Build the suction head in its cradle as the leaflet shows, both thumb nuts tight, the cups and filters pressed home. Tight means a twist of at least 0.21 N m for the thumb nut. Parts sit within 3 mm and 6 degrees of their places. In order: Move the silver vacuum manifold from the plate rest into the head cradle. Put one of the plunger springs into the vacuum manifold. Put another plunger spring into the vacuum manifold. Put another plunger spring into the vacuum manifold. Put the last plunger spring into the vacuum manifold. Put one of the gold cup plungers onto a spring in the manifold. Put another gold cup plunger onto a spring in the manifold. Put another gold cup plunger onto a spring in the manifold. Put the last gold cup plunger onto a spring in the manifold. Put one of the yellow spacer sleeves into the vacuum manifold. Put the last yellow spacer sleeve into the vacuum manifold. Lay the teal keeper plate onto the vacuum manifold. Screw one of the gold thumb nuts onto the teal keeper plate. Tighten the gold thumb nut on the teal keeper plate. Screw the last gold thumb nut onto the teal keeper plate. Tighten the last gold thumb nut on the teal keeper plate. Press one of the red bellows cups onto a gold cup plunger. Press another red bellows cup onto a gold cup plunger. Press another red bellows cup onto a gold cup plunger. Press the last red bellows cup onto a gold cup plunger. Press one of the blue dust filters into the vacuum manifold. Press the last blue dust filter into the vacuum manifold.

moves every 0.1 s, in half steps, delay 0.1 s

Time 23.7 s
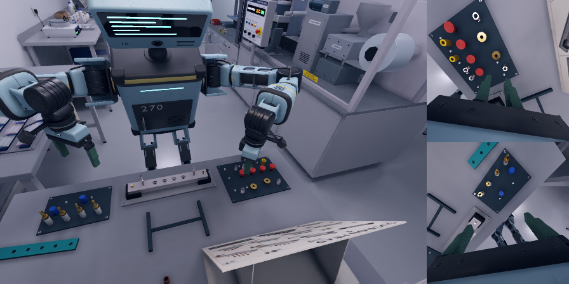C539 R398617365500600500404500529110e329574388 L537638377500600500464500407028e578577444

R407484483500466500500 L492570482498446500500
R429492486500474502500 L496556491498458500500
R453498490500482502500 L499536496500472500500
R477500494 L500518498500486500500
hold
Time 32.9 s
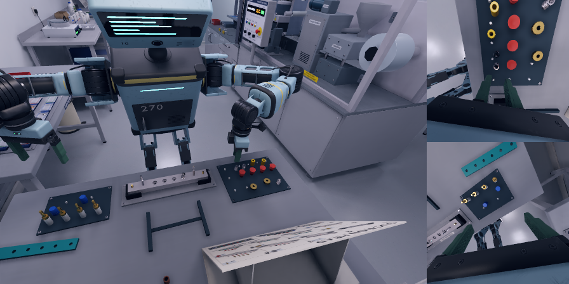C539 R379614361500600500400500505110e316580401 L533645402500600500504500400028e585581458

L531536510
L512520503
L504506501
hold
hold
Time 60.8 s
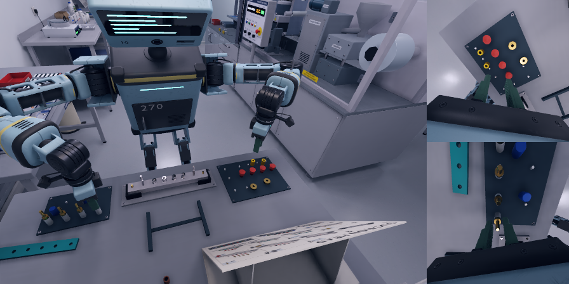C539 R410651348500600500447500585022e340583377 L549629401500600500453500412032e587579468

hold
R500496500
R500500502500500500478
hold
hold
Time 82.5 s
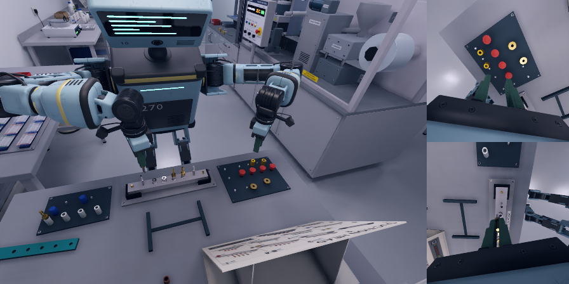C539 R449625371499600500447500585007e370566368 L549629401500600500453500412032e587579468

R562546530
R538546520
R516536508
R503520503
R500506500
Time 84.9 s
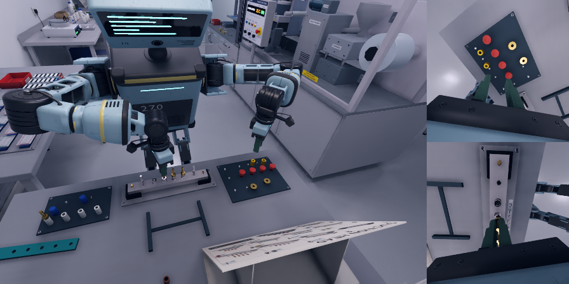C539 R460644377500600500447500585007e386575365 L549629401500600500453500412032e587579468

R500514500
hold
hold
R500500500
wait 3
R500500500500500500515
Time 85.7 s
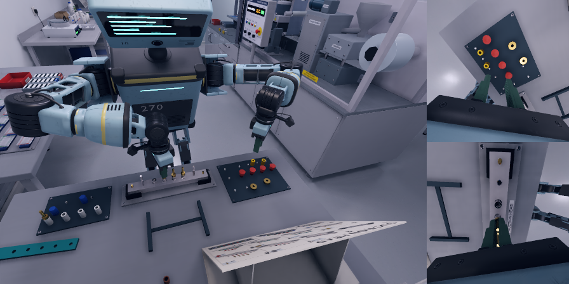C539 R460646377500600500447500585007e386576364 L549629401500600500453500412032e587579468

hold
hold
hold
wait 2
R500478500
R500454500
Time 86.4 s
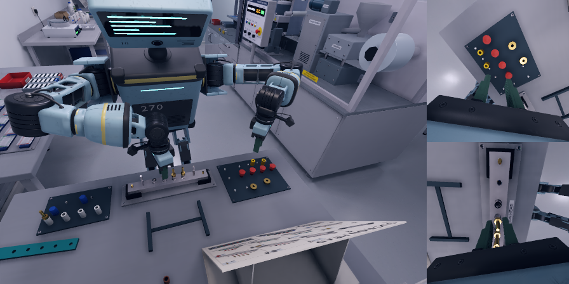C539 R460646377500600500447500585022e386576364 L549629401500600500453500412032e587579468

R498438500
R493436496
R469448486
R441466473
R417482462e414494513
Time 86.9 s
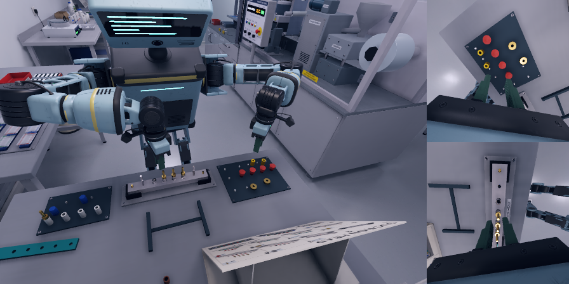C539 R457632376500600500446500584022e381570366 L550629401500600500453500412032e587579468

R404490455e402502518
R402496454e403510523
R402500454e408512528
R400504454
R402506454
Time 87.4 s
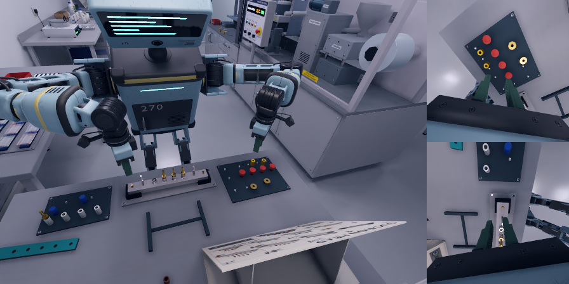C539 R432629364500600500446500584022e356571371 L549629401500600500453500412032e587579468

R400508454
R400510454
R402512454e435518543
R402514454e446512542
R402518454
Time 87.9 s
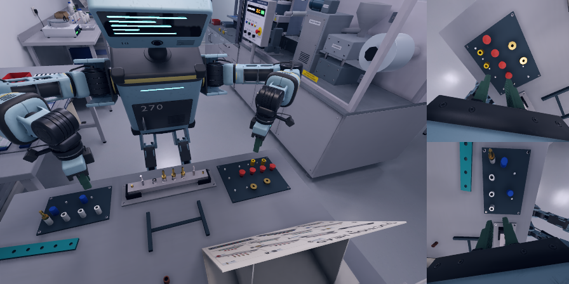C539 R405631351500600500446500584022e335577382 L549629401500600500453500412032e587579468

R404522457
R410528458
R419532463
R441532473
R467530485
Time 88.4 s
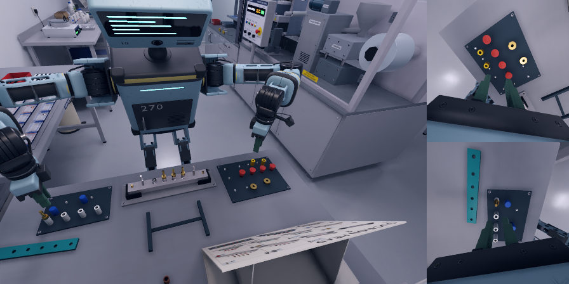C539 R380638339500600501446500584022e323583392 L549629401500600500453500412032e587579468

R485518492
hold
hold
hold
hold
hold
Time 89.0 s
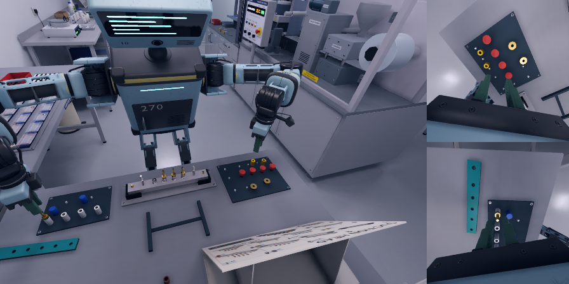C539 R375642337500600500447500585022e322584393 L549629401500600500453500412032e587579468

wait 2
R500514500
R500526500
R500532500
R500532500
R500530500
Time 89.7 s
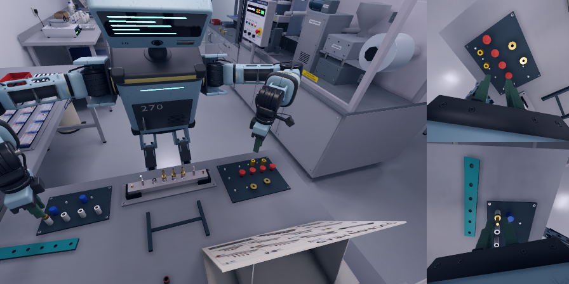C539 R375647337500600500447500585022e322586393 L549629401500600500453500412032e587579468

R500524500
R500512500
hold
hold
R500500500500500500478
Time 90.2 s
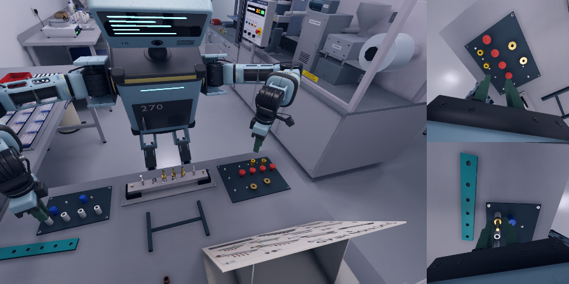C539 R375651337500600500447500585022e323587392 L549629401500600500453500412032e587579468

hold
hold
hold
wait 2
R500476500
R500452500e497480503
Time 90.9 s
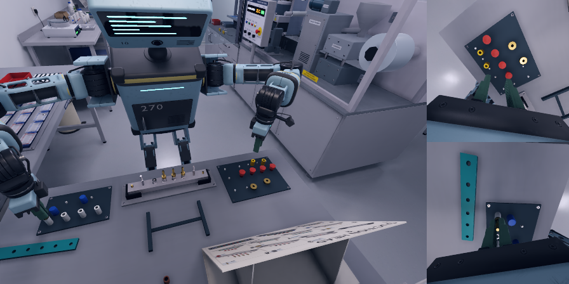C539 R375651337500600500447500585007e323587392 L549629401500600500453500412032e587579468

R502434500
R509428504
R533432515
R557442527
R577450536
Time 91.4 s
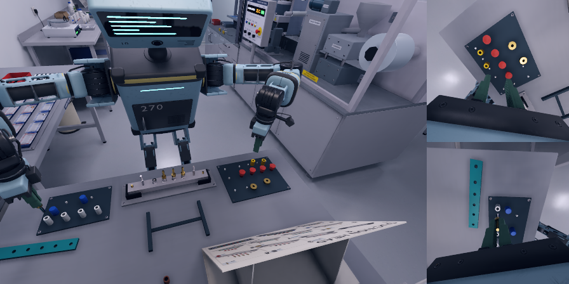C539 R378635339500600500447500585007e323582392 L549629401500600500453500412032e587579468

R586456543
R592462544e541466467
R594466545
R594472545
R594478545
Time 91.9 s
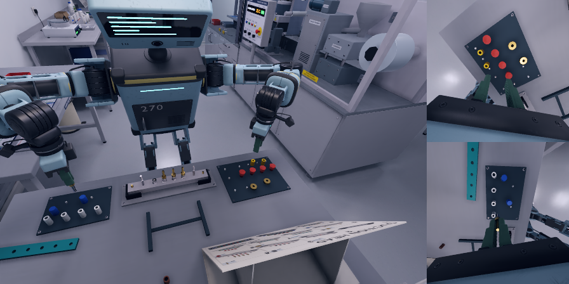C539 R402623350499600500446500584007e333574384 L549629401500600500453500412032e587579468

R596484545
R597488548e573468465
R597494548
R595502547
R596516545
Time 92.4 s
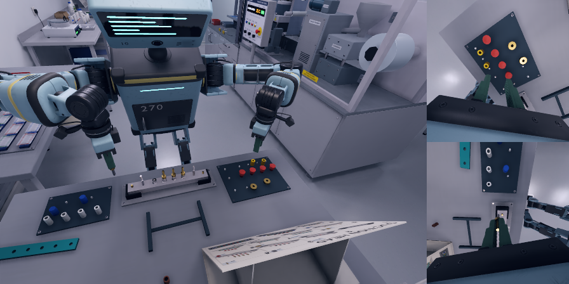C539 R428619363499600500446500584007e352567374 L549629401500600500453500412032e587579468

R590530542e587494475
R575550536
R557564529
R531560516
R511546505
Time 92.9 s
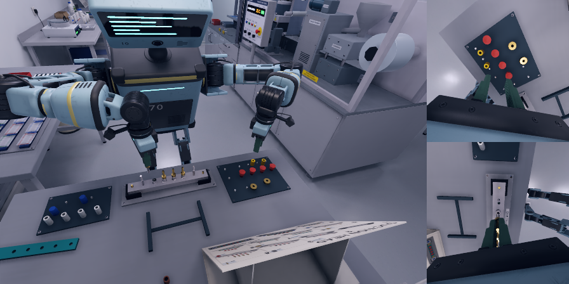C539 R450629374499600500446500584007e374568367 L549629401500600500453500412032e587579468

R502524500
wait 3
R500500500
hold
hold
R500512500
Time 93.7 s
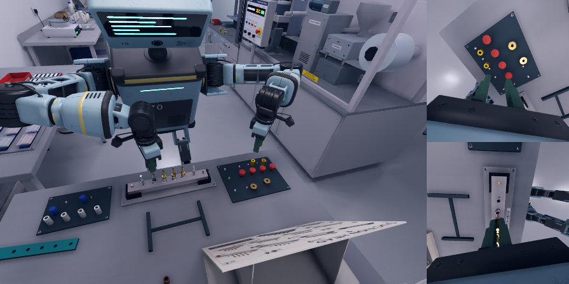C539 R452636375500600500446500584007e376571366 L549629401500600500453500412032e587579468

R500522500
R500522502
R500516500
R500508500
hold
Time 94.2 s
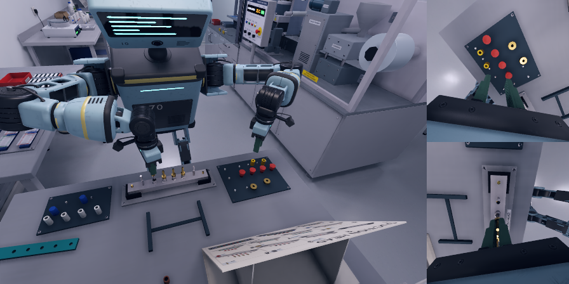C539 R452640375500600500447500585007e376574365 L549629401500600500453500412032e587579468

R500500500
hold
R500502500
R500514500
R500526500
R500528500
R500524500e502506499
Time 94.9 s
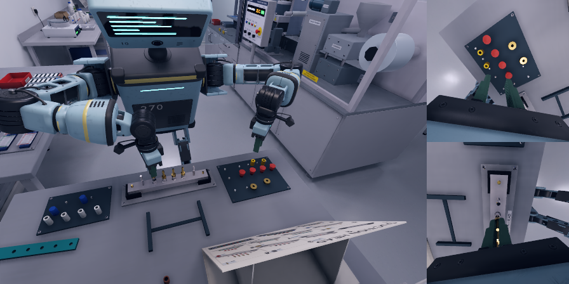C539 R452643375500600500447500585007e377576365 L549629401500600500453500412032e587579468

R500514500
hold
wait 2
R500500500
hold
hold
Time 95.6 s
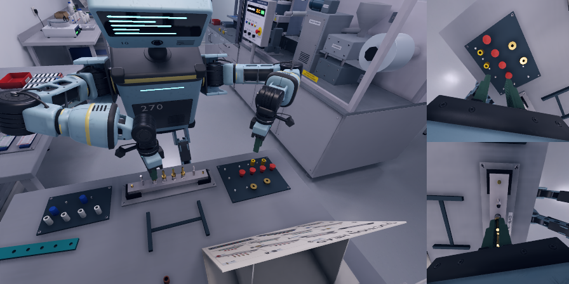C539 R452646375500600500447500584007e377576365 L549629401500600500453500412032e587579468

hold
R500500500500500500540
R500500500500500500540
R500500500500500500539
hold
hold
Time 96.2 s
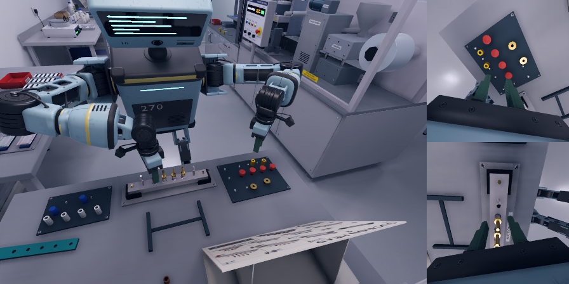C539 R452646375500600500447500584049e377576365 L549629401500600500453500412032e587579468

hold
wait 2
R500482500
R496464499
R481456495500494500500
R459458490502488500500
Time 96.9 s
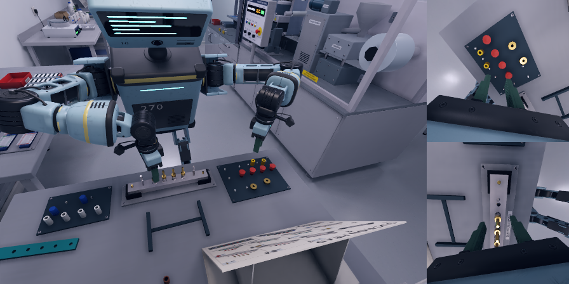C539 R452642375500600500447500585052e376574365 L549629401500600500453500412032e587579468

R435464481500486500500
R415470476500482500500
R406478474500480500500e407498532
R404482473500480500500e408500538 L500502502500498500500
R403486475500480500500 L503508511500492500500
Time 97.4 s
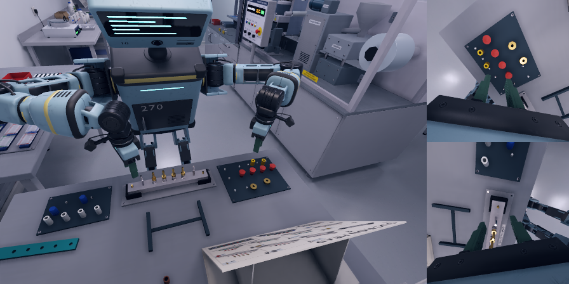C539 R433633369500600500434500575052e356572371 L549629401500600500453500412032e587579468

R403488475500482502500 L505518520500484500500
R405490476500482502500 L507530529500474500500
R406490474500480500500 L509540531500468500500
R404492473500480502500 L507548529500466500500
R404494471500480502500 L506554524500464500500
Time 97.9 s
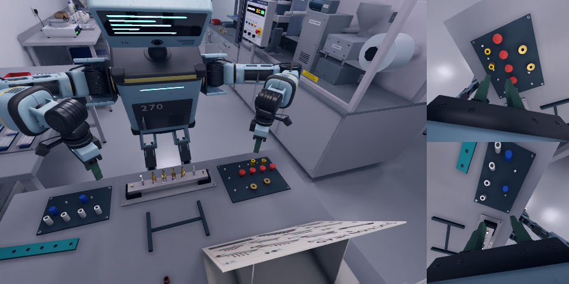C539 R406630362501600500421500562052e332577384 L551636407500600500471500404032e589582474

R408496472500482502500e449516553 L504554517500466500500
R415500476500484502500e459512547 L503550511500468500500
R436502484500486500500 L502538507500476500500
R457504489500490500500 L501526502500484500500
R479504493 L502514500500492500500
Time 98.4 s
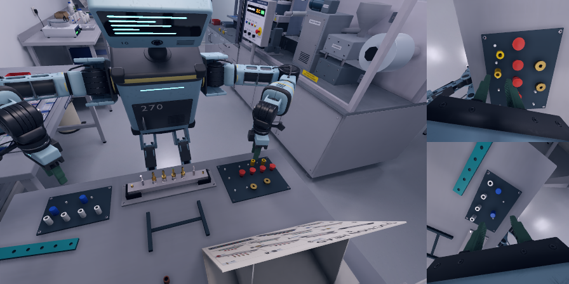C539 R383629356501600500412500548052e319581398 L552649411500600500500500400032e589587478

R495500497 L500504500
hold
hold
hold
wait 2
L500520500
